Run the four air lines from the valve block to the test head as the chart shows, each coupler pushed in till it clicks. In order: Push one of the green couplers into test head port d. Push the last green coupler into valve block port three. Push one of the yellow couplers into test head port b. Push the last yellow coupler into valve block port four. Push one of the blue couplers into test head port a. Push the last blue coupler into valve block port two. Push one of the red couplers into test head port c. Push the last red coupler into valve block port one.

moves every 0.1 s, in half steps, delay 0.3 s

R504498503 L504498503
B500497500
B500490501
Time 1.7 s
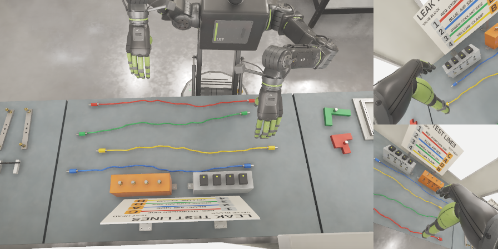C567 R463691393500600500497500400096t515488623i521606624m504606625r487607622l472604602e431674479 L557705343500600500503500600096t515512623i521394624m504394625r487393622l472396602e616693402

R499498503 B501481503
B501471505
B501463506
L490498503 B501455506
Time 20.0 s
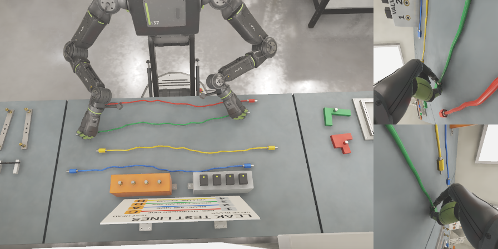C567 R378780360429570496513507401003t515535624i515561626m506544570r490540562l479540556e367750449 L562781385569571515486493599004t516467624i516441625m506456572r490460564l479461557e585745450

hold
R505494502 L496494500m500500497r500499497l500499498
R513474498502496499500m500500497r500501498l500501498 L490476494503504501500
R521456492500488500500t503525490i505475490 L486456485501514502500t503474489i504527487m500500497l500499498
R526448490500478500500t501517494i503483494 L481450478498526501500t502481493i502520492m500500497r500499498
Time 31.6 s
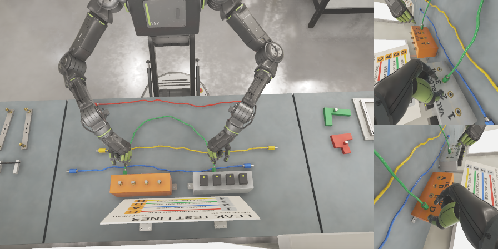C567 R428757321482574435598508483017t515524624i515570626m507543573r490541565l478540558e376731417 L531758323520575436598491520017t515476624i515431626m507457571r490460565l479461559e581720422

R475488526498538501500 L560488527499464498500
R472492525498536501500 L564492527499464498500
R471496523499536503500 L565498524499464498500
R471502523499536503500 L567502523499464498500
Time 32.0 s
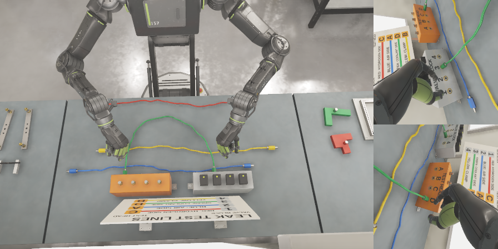C567 R423753326465573441590509457018t515524624i515570626m507544575r490540566l478539560e373732420 L542754329536574443589491545017t515476624i515431626m507457573r490460566l479461559e588719429

R473504522498536501500 L567506523499464498500
R472508520500536500500 L568508521499464498500
R474512519500536500500 L565512520499464498500
R473516517499536503500 L564514518499464498500
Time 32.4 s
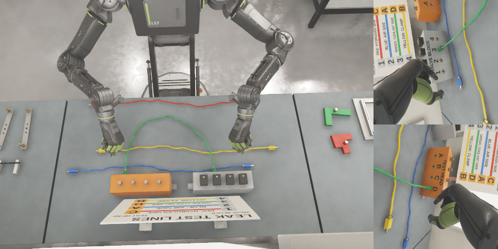C567 R416752332450572452575509435018t515524624i515570626m507544575r490540566l478539560e373735422 L557753335551573454574491567017t515476624i515431626m507457574r490460566l479461559e592719435

R475520517499536503500 L559518516499464498500
R477524516499536503500 L553522514499464498500e498506501
R479524512499536503500 L549526514499464498500e496506495
R480526510499536503500 L545526511499464498500
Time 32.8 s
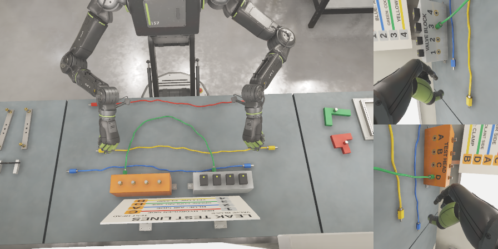C567 R410755336439572467555508417018t515524624i515570626m507544575r490540566l478539560e375738423 L572756339562572469553491584017t515476624i515431626m507457574r490460566l479461559e594720439

R484530508498536501500 L537530509499464498500
R486532507498536501500 L529532506499464498500
R489534505499534503500 L520532504499466498500
R495530503499528503500 L510528502499472498500
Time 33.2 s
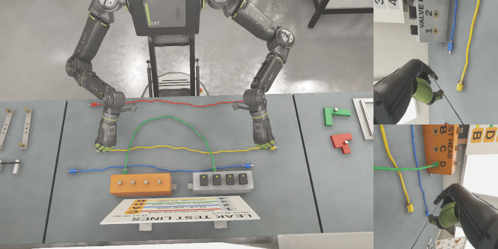C567 R405761339432571484531508405018t515524624i515570626m507544575r490540566l478539560e379741422 L584762342568572486528492595017t515476624i515431626m507457574r490460566l479461559e593721439

R496522502500522500500 L505522502499478498500
R498510501500512500500 L501510502499488498500
hold
hold
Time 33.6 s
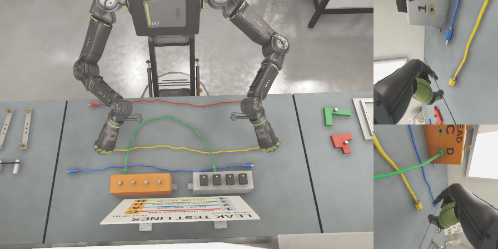C567 R403768340429570501507508401018t515524624i515570626m507544575r490540566l478539560e386745420 L589769343570571503504492600017t515476624i515431626m507457574r490460566l479461559e589726435

L499496503500500500500
hold
hold
R501518502 L495516503
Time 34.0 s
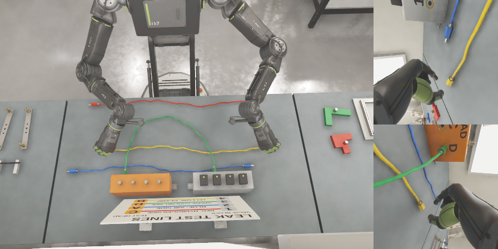C567 R403770341429570505501508400018t515524624i515570626m507544575r490540566l478539560e388745420 L589771343570571506499493600017t515476624i515431626m507457574r490460566l479461559e587727433

R504536503500502500500e506506504 L493532503500498500500
R504544503 L495542504
R501538502 L499538503
R499530503 L497530504
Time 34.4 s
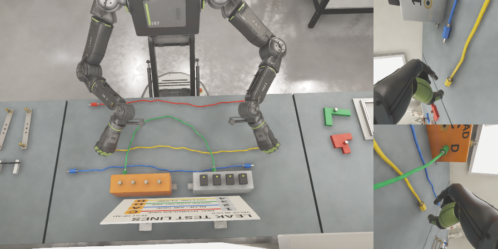C567 R403773341429570505501508400018t515524624i515570626m507544575r490540566l478539560e389746420 L589773344570571507498492600017t515476624i515431626m507457574r490460566l479461559e587728433

R499518503 L498514501
L499506503
hold
Li500499500
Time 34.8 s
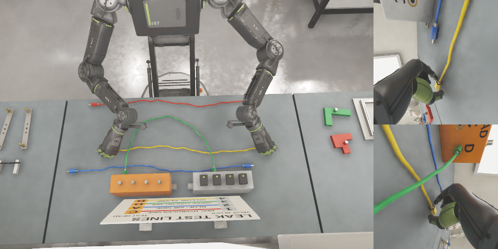C567 R404780341429570505500508400018t515524624i515570626m507544575r490540566l478539560e390747421 L588781344570571507498492600017t515476624i515431626m507457574r490460566l479461559e585731433

Ri500499499
Rt500504500i501493500 Lt500496500i501505500
Ri500494500
Rt500504500i501495500 Lt500496500i501505500
Rt500504500i501493499 Lt500496500i501507499
Rt500504500i501493499 L500502504
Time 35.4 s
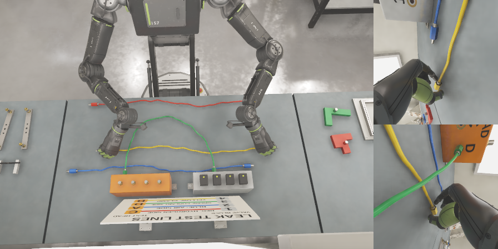C567 R404781340429570505501508400017t515525624i514569625m507544575r490540566l478539560e390748421 L588781343570571507498493600016t515475624i515432625m507457574r490460566l479461559e585731433

Ri501494500 Lt499497500i501507500
Rt500504500i501495500 Lt500497500
Rt501505499i501494499m500500499 Lt500497500i501506500
Rt502515495i503484494m500500497r500501498l501501498 Lt500496499i501507498
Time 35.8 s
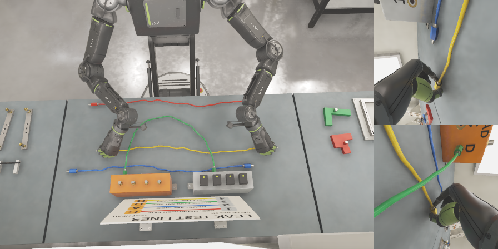C567 R404780340429570505501508400008t515530624i515563625m507544575r490540566l478539560e390748421 L588781343570571506498493600008t516470624i515436625m507457574r490460566l479461559e585731433

Rt503524490i505475488r500500497 Lt501486495i503517493m500499498r500500498l500499498
Rt503526489i505474488m500500497l501501497 Lt502476490i505526488m500500497r500500497l501500497
Rt503528489i505474489m500500497r500500497 Lt503473489i505527488m500500497l501500497
Ri505475489m500500497r500500497l500500498 Lt503473489m500500497r500500497l501499497
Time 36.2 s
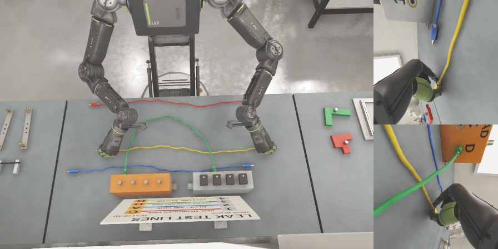C567 R404780340429570505501508400006t515532624i515562626m507544574r490540566l478539560e390748421 L588781343570571506498493600006t515469624i515438627m507457574r490460566l479461559e585731433

Rm500500497r500500497l500500498 Lm500500497r500500497l501499498
Rm500500497r500500497l500500498 Lm500500497l500500498
Lm500500497r500500497l500500498
Rm500500497r500501497l500501498
